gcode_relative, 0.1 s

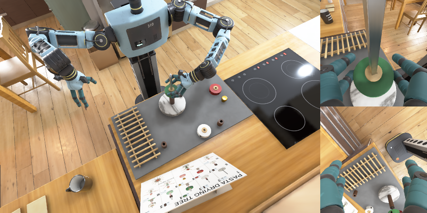R 315 -407 313, -1 1 -100, -84 55 1, 112, tips 19 -66 131, 19 66 131, -19 66 131, -19 -66 131. L 424 -13 194, -29 -80 -53, -94 34 0, 66, tips 19 41 131, 19 -41 131, -19 -43 131, -19 42 131. Base. Camera 886 -229 939, -46 14 -88, 44 89 -9

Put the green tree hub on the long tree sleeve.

T2 G91 G1 X0.3 Y0.6 Z-6.3 A0.0 B0.0 C0.0 S70.3
T2 M100 (thumb) 0.0 3.9 0.0
T2 M100 (index) 0.0 -3.8 0.0
T2 M100 (middle) 0.0 -4.0 1.0
T2 M100 (ring) 0.0 2.9 1.0
